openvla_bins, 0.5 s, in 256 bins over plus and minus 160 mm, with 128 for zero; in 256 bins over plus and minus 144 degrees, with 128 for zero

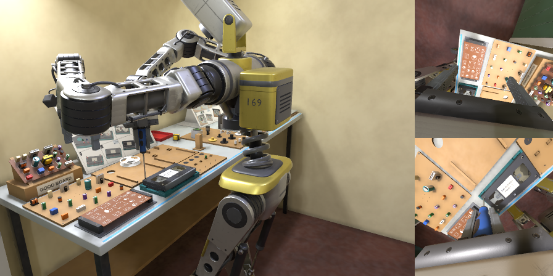R -222 26 1071, 2 95 30, 92 -13 36, 25. L -351 12 870, 2 95 30, -84 -14 52, 110. Base. Camera 1304, -2 -95 -30

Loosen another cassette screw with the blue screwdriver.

129 134 130 128 119 125 1 128 128 128 128 128 128 255 128 128 128
